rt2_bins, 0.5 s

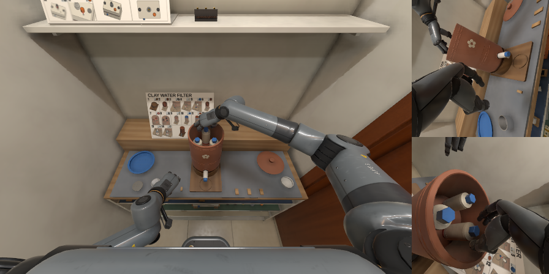R 637 0 346, 43 10 -90, -20 98 1, 50, tips 17 13 123, 27 80 125, 6 80 125, -13 40 66. L 365 165 253, 34 30 -89, -81 58 -11, 20, tips 17 -21 124, 26 -72 125, 6 -44 74, -13 -40 66. Base. Head 0 50. Camera 127 0 875, 64 0 -77, 0 -100 0

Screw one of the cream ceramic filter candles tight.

0 129 127 154 130 123 166 121 128 128 128 128 128 128 128 128 128 128 128 128 128 128 128 128 128 128 201 128 128 128 128 128 128 128 128 128 128 128 128 128 128 128 128 128
